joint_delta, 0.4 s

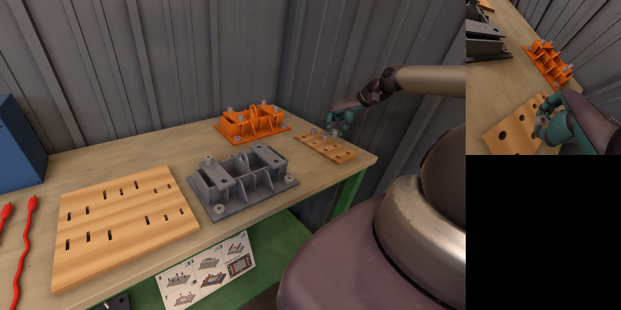R joints 91 85 77 75 -53 52 -53, 479 -402 67, 1 -1 -100, 93 38 0, 14, tips 15 28 124, 24 57 125, 6 57 125, -10 40 59, -21 40 53. Torso joints 770. Base. Camera 60 273 434, 71 -42 -56, -50 -87 1

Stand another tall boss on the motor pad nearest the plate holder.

R531432496685465424596486t501514497i498492497m500494498r499502498l500501498 B500500500
